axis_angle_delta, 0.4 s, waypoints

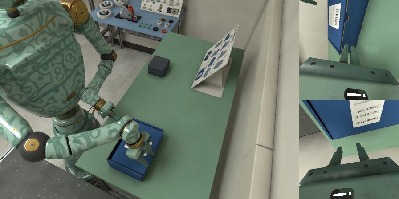R 600 -53 920, 39 4 -92, -9 100 0, 44. L 364 65 859, 83 2 -56, -56 -2 -83, 8. Base. Camera 772 -327 1726, -32 54 -78, 87 50 -1

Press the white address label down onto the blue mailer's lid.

right position: 2.4 3.2 -3.5; rotation: 0.11 -0.99 0.06 4.7
left position: 1.3 -7.6 -2.6; rotation: 0.01 0.35 0.94 3.5; gripper: 0.9
base: 0.0 0.0 0.0
